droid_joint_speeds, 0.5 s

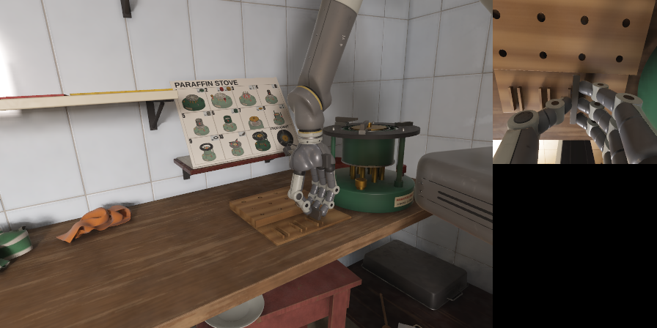R joints -44 30 -12 125 2 30 88, 423 233 50, 2 -3 -100, 34 -94 3, 5, tips 0 -16 176, 30 13 178, 0 12 178, -30 11 178. Torso joints 804. Base. Camera -228 487 355, 96 -12 -25, -14 -99 -6

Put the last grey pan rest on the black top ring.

[-0.02, -0.04, -0.01, 0.01, -0.02, 0.04, 0.00, 1.00, 0.000, 0.000, 0.000, 0.000, 0.000, 0.000, 0.000, 0.000, 0.000, 0.000, 0.000, 0.000, 0.000, 0.000, 0.000, 0.000]
